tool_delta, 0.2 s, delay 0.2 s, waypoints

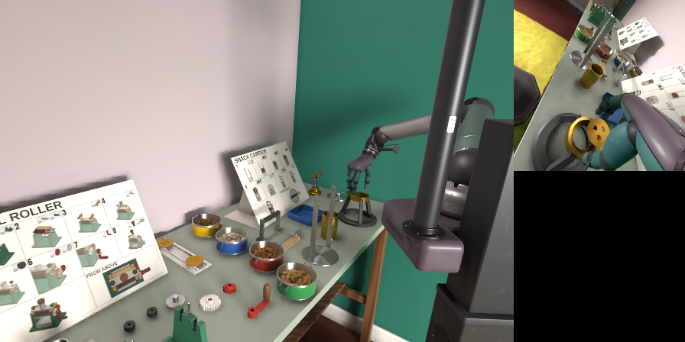R 434 441 1224, 0 100 0, -84 0 -55, 66, tips 15 6 125, 24 88 126, 6 87 126, -10 40 66, -21 39 59. Base. Camera 582, 1 30 96, 100 -2 0

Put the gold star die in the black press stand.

R491507501500500538503t500499500i499502499m500503499r500500500l501500500 B500500500
